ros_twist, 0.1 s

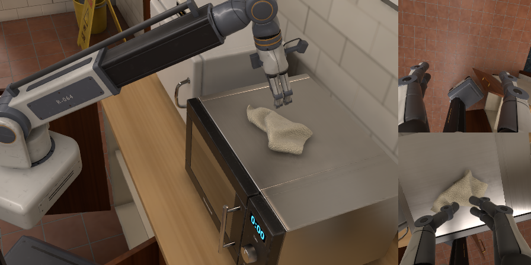R 262 -784 1312, 10 -27 -96, -82 -56 8, 18, tips 0 -19 145, 12 16 146, -12 17 146. L 439 634 1224, 13 15 -98, 76 -65 0, 126, tips 0 74 145, 12 -73 147, -12 -73 146. Camera -647 -933 1982, 70 27 -66, 39 -92 4

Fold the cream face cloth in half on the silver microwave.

right_twist: {linear: {x: -0.009, y: 0.036, z: 0.025}, angular: {x: 0.00, y: 0.00, z: 0.00}}
right_gripper: {position: 0.045}
right_thumb: {thumb_x: 0.000, thumb_y: 0.000, thumb_z: 0.000}
right_index: {index_x: 0.000, index_y: 0.000, index_z: 0.000}
right_middle: {middle_x: 0.000, middle_y: 0.000, middle_z: 0.000}
left_twist: {linear: {x: 0.000, y: 0.000, z: 0.000}, angular: {x: 0.00, y: 0.00, z: 0.00}}
left_gripper: {position: 0.126}
left_thumb: {thumb_x: 0.000, thumb_y: 0.000, thumb_z: 0.000}
left_index: {index_x: 0.000, index_y: 0.000, index_z: 0.000}
left_middle: {middle_x: 0.000, middle_y: 0.000, middle_z: 0.000}
